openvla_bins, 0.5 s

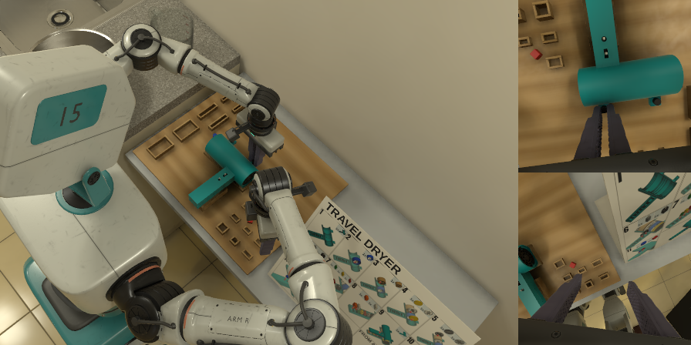R 7 141 1195, -7 46 89, 14 88 -44, 79. L -10 -37 1397, -8 47 88, -68 -67 30, 10. Base. Camera 1279, 7 -46 -89

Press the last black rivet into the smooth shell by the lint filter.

128 128 128 128 128 128 158 128 127 126 128 128 128 52 128 128 128
